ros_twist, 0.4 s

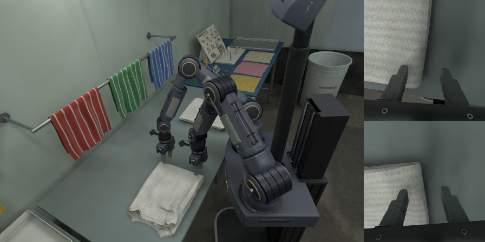R 480 -160 872, 5 12 -99, -42 -90 -13, 46. L 310 -79 870, 6 12 -99, -43 -89 -13, 46. Base. Camera 249 660 1772, 12 -78 -61, -99 -6 -11

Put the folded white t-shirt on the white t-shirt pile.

right_twist: {linear: {x: 0.001, y: -0.001, z: -0.013}, angular: {x: 0.00, y: 0.00, z: 0.00}}
right_gripper: {position: 0.046}
left_twist: {linear: {x: -0.001, y: -0.002, z: -0.015}, angular: {x: 0.00, y: 0.00, z: 0.00}}
left_gripper: {position: 0.046}
cmd_vel: {linear: {x: 0.000, y: 0.000}, angular: {z: 0.000}}
